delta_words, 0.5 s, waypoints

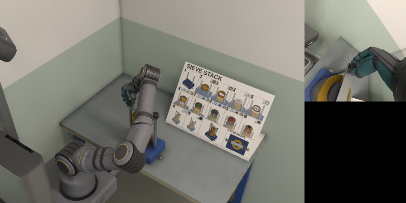R -80 967 1115, 1 100 -1, -69 1 72, 16, tips 15 25 104, 18 53 105, 3 55 105. Base. Camera 1207, 1 65 76, 100 -1 0

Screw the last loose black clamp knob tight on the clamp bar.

R away 3 tipaway 1 cw 80 close 15t498518493i499487495m501493497 B500500500
